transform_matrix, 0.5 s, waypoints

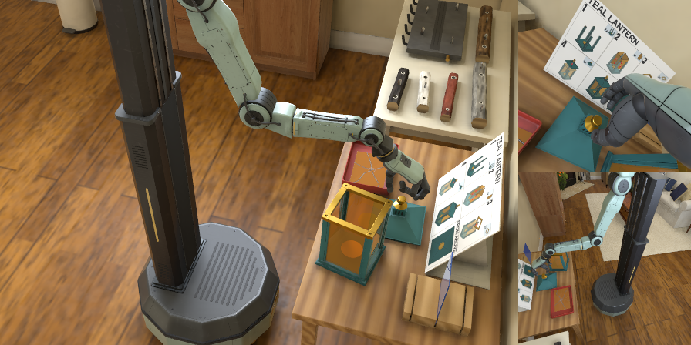R 693 30 148, 0 0 -100, 100 -5 0, 62, tips 19 16 148, 31 96 150, 8 97 150, -13 48 79. Base. Camera 619 -1318 1517, -20 68 -71, 96 27 -1
matrix: 0.049 0.999 -0.001 0.693 0.999 -0.049 0.002 0.030 0.002 -0.001 -1.000 0.148; gripper: 0.062; thumb: 0.019 0.016 0.148; index: 0.031 0.096 0.150; middle: 0.008 0.097 0.150; ring: -0.013 0.048 0.079
base: 0.000 0.000 0.000

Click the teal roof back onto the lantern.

matrix: 0.025 1.000 -0.002 0.694 1.000 -0.025 0.002 0.026 0.002 -0.002 -1.000 0.104; middle: 0.008 0.096 0.150; ring: -0.013 0.048 0.080
